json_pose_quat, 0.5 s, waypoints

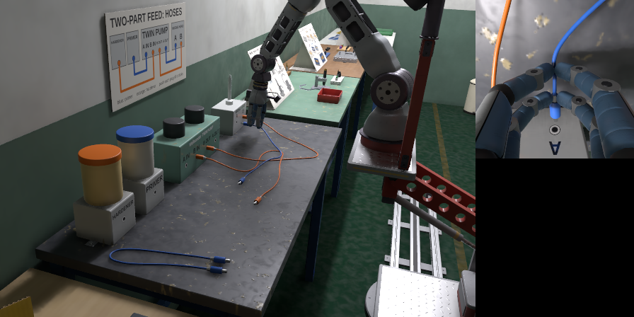R 782 -110 56, 7 1 -100, 1 100 1, 0, tips 18 -8 148, 18 8 148, -18 9 146, -18 -10 146. Base. Camera 280 1584 654, 29 -87 -39, -94 -33 4
{"arm": {"position": [0.782, -0.110, 0.056], "rotation": [0.035, 0.003, 0.999, 0.003], "gripper": 0.000, "thumb": [0.018, -0.008, 0.148], "index": [0.018, 0.008, 0.148], "middle": [-0.018, 0.009, 0.146], "ring": [-0.018, -0.010, 0.146]}, "base": [0.000, 0.000, 0.000]}

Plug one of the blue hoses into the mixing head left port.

{"arm": {"position": [0.794, -0.111, 0.057], "thumb": [0.018, 0.001, 0.145], "index": [0.018, -0.003, 0.144], "middle": [-0.018, 0.004, 0.144], "ring": [-0.018, -0.004, 0.144]}}
